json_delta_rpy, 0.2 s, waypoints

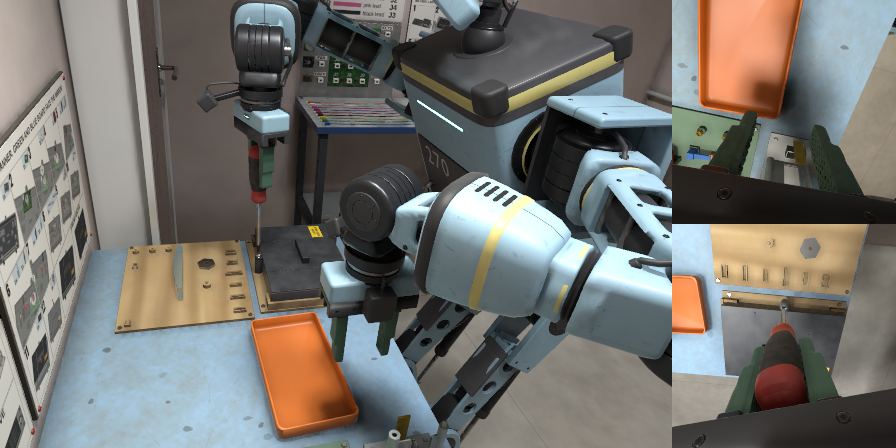R 466 -18 1051, -1 2 -100, 28 -96 -3, 29. L 392 320 960, 0 0 -100, -100 2 0, 50. Base. Camera 599 758 1399, -30 -82 -48, -95 29 9

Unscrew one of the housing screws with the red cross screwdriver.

{"right": {"position": {"x": -1.2, "y": 2.6, "z": -2.8}, "rotation": {"roll": -0.3, "pitch": 0.7, "yaw": -55.8}, "grip": 0.00}, "left": {"position": {"x": 0.4, "y": -0.7, "z": 0.4}}, "base": {"forward": 0.5, "left": -0.6, "turn_left": 0.0}}
